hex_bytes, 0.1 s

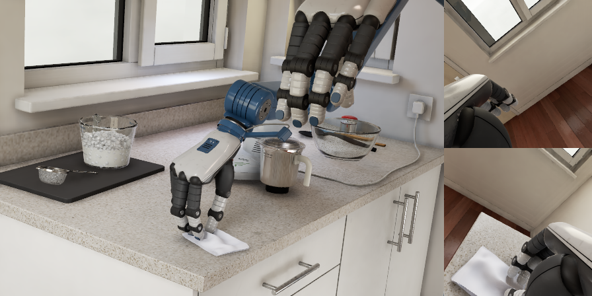R 2 508 1357, 0 100 0, -73 0 -68, 17, tips 22 47 177, 33 87 178, 9 85 178, -14 58 92, -30 55 83. L 145 159 932, 0 100 0, 57 0 82, 136, tips 21 15 175, 30 -148 177, 6 -149 178, -18 -150 173, -40 -147 146. Camera 532, 2 24 97, 100 -8 0

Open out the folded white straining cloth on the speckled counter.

7FE7FE7F080480281CB807FF7DB8007F68198007F78297FF800800800800800800800800800800800800000800800800800800800800800800800800800800800800
